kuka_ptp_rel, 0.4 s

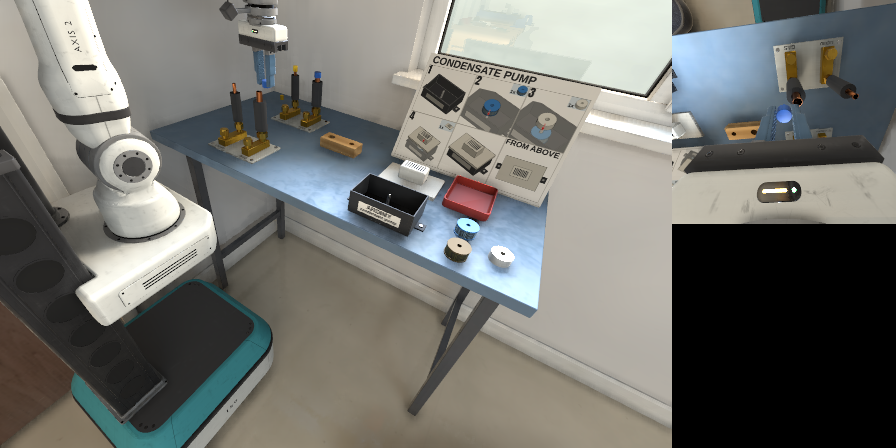R joints 8 -5 115 -1 70 -8, 417 -53 993, 0 -1 -100, 0 100 -1, 21. Torso joints 335. Camera -177 -624 1222, 67 36 -64, 54 -84 9

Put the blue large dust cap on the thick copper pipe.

PTP_REL {A1 -2.50, A2 -0.56, A3 0.82, A4 0.00, A5 -0.26, A6 2.51}
GRIP(18.6)
